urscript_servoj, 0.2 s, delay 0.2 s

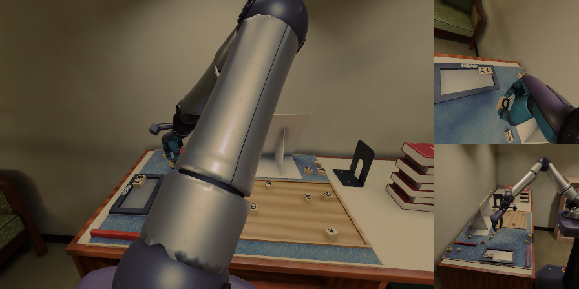R joints 25 47 48 97 -29 19 -17, 589 161 147, 0 -1 -100, 70 71 -1, 15, tips 15 26 124, 15 65 125, 7 45 63, -10 42 56, -22 42 51. Torso joints 722. Base. Camera -75 -59 544, 89 8 -44, 9 -100 -1
servoj([0.4302, 0.8212, 0.8307, 1.6853, -0.5124, 0.3389, -0.3001])
rq_move(216)
set_thumb([0.015, 0.026, 0.124])
set_index([0.015, 0.065, 0.125])
set_middle([0.007, 0.045, 0.063])
set_ring([-0.010, 0.042, 0.056])
set_little([-0.022, 0.042, 0.051])
set_torso([0.722])
set_base([0.000, 0.000, 0.0000])

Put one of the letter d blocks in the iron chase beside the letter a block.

servoj([0.2793, 1.1846, 1.0624, 1.4045, -0.5894, 0.6450, -0.7785])
rq_move(255)
set_thumb([0.016, 0.039, 0.121])
set_index([0.017, 0.053, 0.122])
set_ring([-0.010, 0.041, 0.056])
set_base([0.000, 0.000, -0.0001])
